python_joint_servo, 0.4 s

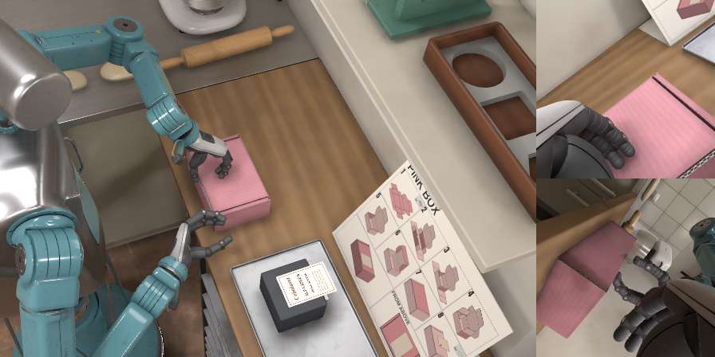R joints -22 39 -14 135 -138 6 82, 393 -165 1027, 100 1 -10, 0 100 10, 29, tips 15 25 124, 22 69 125, 4 69 125. L joints 73 21 -82 114 43 -91 91, 419 0 1006, -15 -14 -98, -99 1 15, 44, tips 15 -17 125, 21 -77 126, 4 -75 125. Torso joints 380. Base. Camera 134 -862 2353, 26 50 -83, 92 -38 6
right.servo_j([-0.381, 0.677, -0.252, 2.351, -2.409, 0.113, 1.429])
right.gripper.move(0.029)
right.move_thumb(0.015, 0.025, 0.124)
right.move_index(0.022, 0.069, 0.125)
right.move_middle(0.004, 0.069, 0.125)
left.servo_j([1.277, 0.359, -1.425, 1.995, 0.758, -1.594, 1.590])
left.gripper.move(0.044)
left.move_thumb(0.015, -0.017, 0.125)
left.move_index(0.021, -0.077, 0.126)
left.move_middle(0.004, -0.075, 0.125)
torso.move(0.380)
base.move(0.000, 0.000, 0.000)

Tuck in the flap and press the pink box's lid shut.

right.servo_j([-0.381, 0.676, -0.252, 2.351, -2.409, 0.113, 1.429])
right.move_thumb(0.015, 0.024, 0.125)
right.move_index(0.021, 0.069, 0.125)
right.move_middle(0.004, 0.069, 0.126)
left.servo_j([1.273, 0.358, -1.425, 1.988, 0.759, -1.591, 1.589])
left.gripper.move(0.045)
left.move_middle(0.004, -0.078, 0.126)
